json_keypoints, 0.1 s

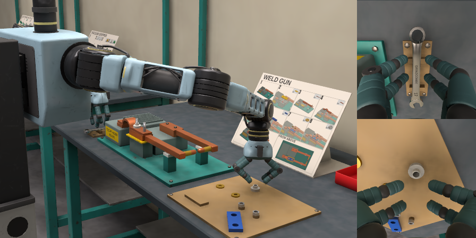R 510 -378 24, -12 -12 -98, 75 -66 -1, 32, tips 19 -24 109, 19 24 109, -19 24 109, -19 -24 109. L 449 425 41, 0 0 -100, 11 99 0, 27, tips 19 22 131, 19 -22 131, -19 -22 131, -19 22 131. Base. Camera -526 -1288 611, 61 75 -27, 78 -63 1
{"right": {"points": [524.6, -363.5, 142.1, 490.5, -361.2, 24.2, 529.6, -395.4, 23.7], "thumb": [18.6, -24.4, 108.6], "index": [18.6, 23.7, 108.9], "middle": [-18.6, 23.8, 108.9], "ring": [-18.6, -23.7, 108.7]}, "left": {"points": [448.9, 425.6, 160.8, 451.1, 448.9, 40.8, 445.9, 402.0, 40.9], "thumb": [18.8, 21.5, 131.0], "index": [18.6, -21.8, 130.9], "middle": [-18.6, -21.7, 131.0], "ring": [-18.6, 21.6, 130.8]}, "base": [0.0, 0.0, 0.000]}

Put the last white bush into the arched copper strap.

{"right": {"points": [523.8, -363.3, 139.8, 490.5, -361.1, 21.6, 529.4, -395.1, 21.3], "thumb": [18.6, -24.3, 108.4], "index": [18.6, 23.4, 109.0], "middle": [-18.6, 23.1, 108.7], "ring": [-18.6, -23.1, 108.4]}, "left": {"points": [448.7, 425.7, 160.9, 451.0, 449.1, 40.8, 445.7, 401.9, 40.9], "thumb": [18.8, 21.8, 131.1], "index": [18.6, -22.5, 131.4], "middle": [-18.6, -22.3, 131.4], "ring": [-18.6, 22.2, 131.6]}, "base": [0.1, -0.2, 0.000]}
